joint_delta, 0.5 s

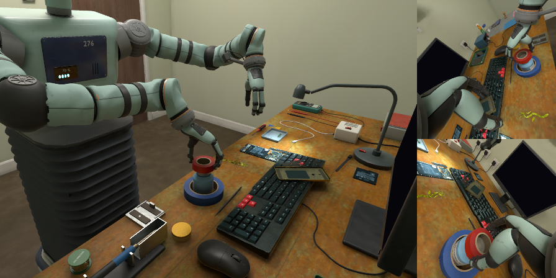R joints 85 24 -77 92 66 -84 97, 520 78 100, -1 0 -100, 94 34 -1, 55, tips 12 6 105, 18 74 105, 3 74 105. L joints 52 65 -23 99 108 -95 24, 544 283 207, -8 6 -99, -76 64 10, 50, tips 12 -8 105, 17 -71 105, 3 -71 105. Torso joints 205. Camera 873 -407 456, -52 74 -43, 81 59 4

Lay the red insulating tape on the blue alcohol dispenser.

R498500499500496502500503t500499500i500502500m500502500 L500500500500500500499501t500500500i500500500m500500500
